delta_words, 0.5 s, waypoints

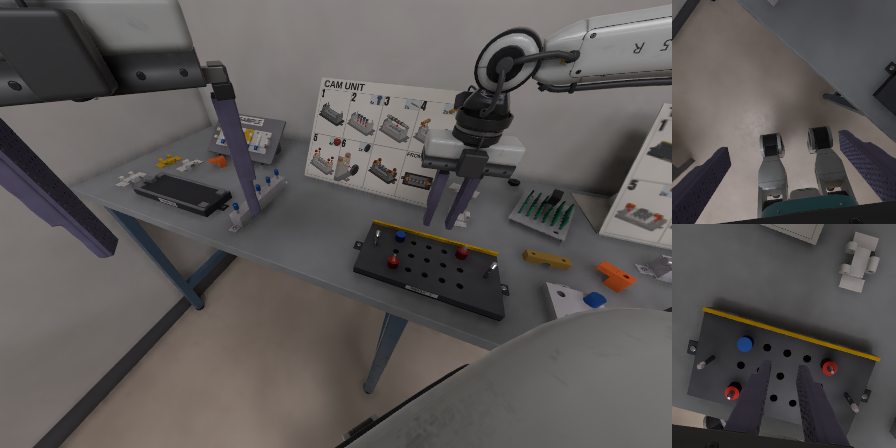R 205 298 333, -1 100 1, 97 1 -25, 31. L -159 155 175, 0 100 0, 90 0 44, 128. Base. Head -26 43. Camera 404, 0 68 73, 100 0 0

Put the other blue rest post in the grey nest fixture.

R right 183 down 4 near 94 cw 6 L right 0 tipaway 0 B500500500 E501500
